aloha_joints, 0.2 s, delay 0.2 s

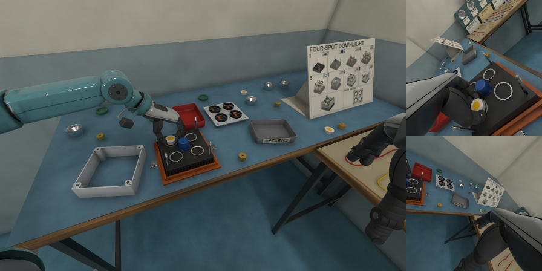R joints 119 28 -62 133 86 -115 99, 399 -93 250, 0 0 -100, 100 0 0, 96, tips 15 -12 123, 21 106 124, 4 106 125. L joints 90 79 -77 114 89 -54 -4, 513 323 67, 0 0 -100, -79 61 0, 27, tips 16 -26 124, 21 -67 125, 4 -69 125. Torso joints 180. Base. Camera 200 39 439, 67 35 -66, 46 -89 0
[1.570, 1.376, -1.337, 1.981, 1.560, -0.937, -0.069, 0.28, 0.016, -0.026, 0.124, 0.021, -0.067, 0.125, 0.004, -0.069, 0.125, 2.077, 0.497, -1.088, 2.324, 1.503, -2.010, 1.728, 1.00, 0.015, -0.012, 0.123, 0.021, 0.106, 0.124, 0.004, 0.106, 0.125, 0.180, 0.000, 0.000, 0.000]

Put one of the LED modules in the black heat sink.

[1.555, 1.372, -1.343, 1.975, 1.548, -0.918, -0.071, 0.12, 0.017, -0.035, 0.122, 0.021, -0.062, 0.123, 0.004, -0.066, 0.124, 2.077, 0.497, -1.088, 2.324, 1.503, -2.010, 1.728, 1.00, 0.015, -0.012, 0.123, 0.021, 0.106, 0.124, 0.004, 0.106, 0.125, 0.180, 0.000, 0.000, 0.000]
